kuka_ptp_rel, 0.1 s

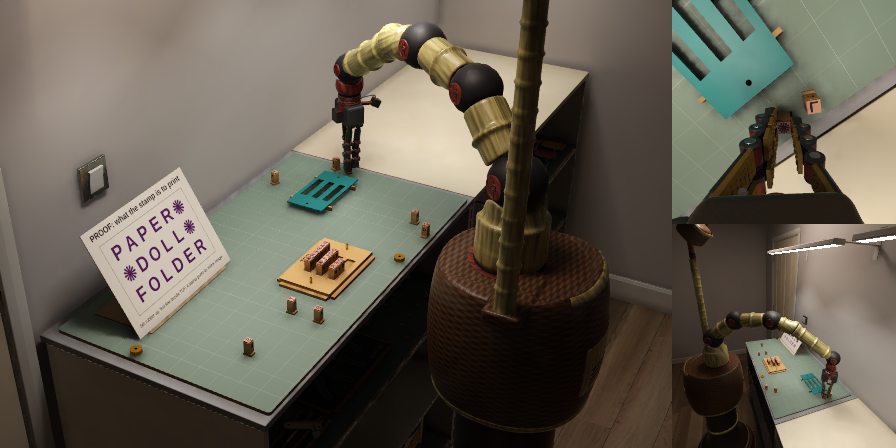R joints 34 50 23 49 0 58 -88, 670 -437 960, -1 1 -100, 81 -59 -1, 15. Torso joints 328. Base. Camera -510 1759 2228, 42 -75 -51, -87 -49 0

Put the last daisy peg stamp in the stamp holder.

PTP_REL {A1 0.00, A2 -0.01, A3 -0.13, A4 -0.08, A5 0.01, A6 0.25, A7 0.00}
GRIP(10.3)
